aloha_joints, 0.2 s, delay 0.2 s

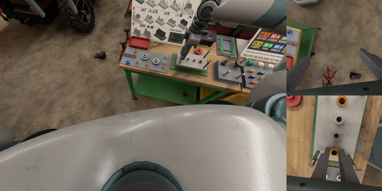R joints 88 62 -94 117 86 -85 -11, 521 -346 64, 0 0 -100, -91 41 0, 23. L joints 107 39 -88 85 -78 103 -133, 657 267 294, 0 0 -100, 0 100 0, 128. Torso joints 678. Head -10 69. Camera 111 -10 550, 35 -6 -93, -17 -98 0
[1.868, 0.684, -1.544, 1.479, -1.359, 1.803, -2.318, 1.00, 1.536, 1.083, -1.647, 2.044, 1.508, -1.483, -0.189, 0.18, 0.678, -0.176, 1.201]

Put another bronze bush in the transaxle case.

[1.868, 0.684, -1.544, 1.479, -1.359, 1.803, -2.318, 1.00, 1.526, 1.083, -1.650, 2.042, 1.498, -1.474, -0.189, 0.00, 0.678, -0.176, 1.201]
